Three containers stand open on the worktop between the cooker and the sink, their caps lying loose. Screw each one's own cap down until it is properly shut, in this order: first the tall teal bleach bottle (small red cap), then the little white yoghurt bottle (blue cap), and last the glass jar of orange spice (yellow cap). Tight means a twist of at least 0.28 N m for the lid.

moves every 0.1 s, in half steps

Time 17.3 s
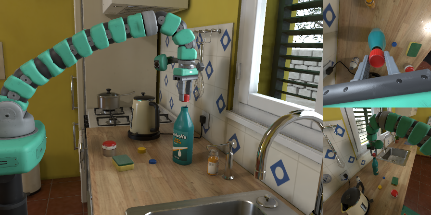C512 R526554537500600500434500425034e466483530

R497508501
R497508501
R497508501
R498510499
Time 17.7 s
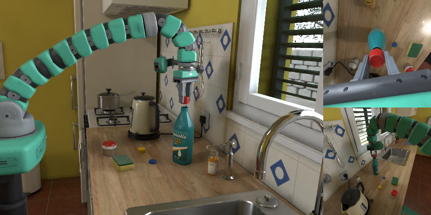C512 R526557537500600500434500425034e466483530

R498510499
R498508499
R497508501
R498508499
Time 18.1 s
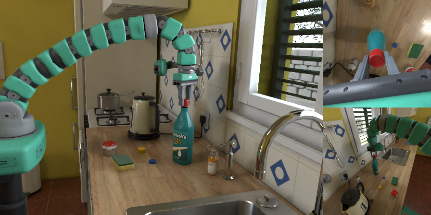C512 R526559537500600500434500425034e466484530

R498508499
R498508499
R498508499
R498506499
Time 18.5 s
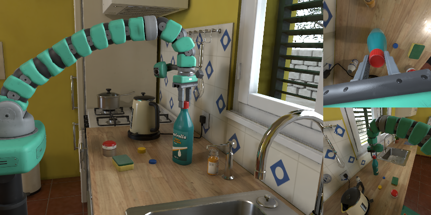C512 R526561537500600500434500425034e467485530

R498496499
hold
hold
hold
